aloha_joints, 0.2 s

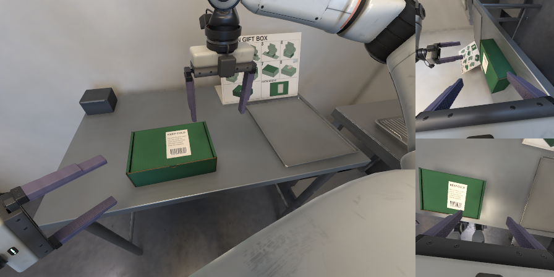R joints 110 47 -94 101 105 -98 67, 450 -227 211, 0 0 -100, -22 -98 0, 128. L joints 98 77 -129 133 -126 -8 104, 405 93 149, 45 -85 -27, -13 24 -96, 128. Torso joints 373. Base. Head -27 47. Camera 141 -36 492, 61 -31 -73, -46 -89 0
[1.715, 1.337, -2.257, 2.318, -2.200, -0.143, 1.821, 1.00, 1.912, 0.828, -1.632, 1.762, 1.837, -1.715, 1.166, 1.00, 0.373, 0.000, 0.000, 0.000, -0.472, 0.821]

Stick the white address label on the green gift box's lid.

done
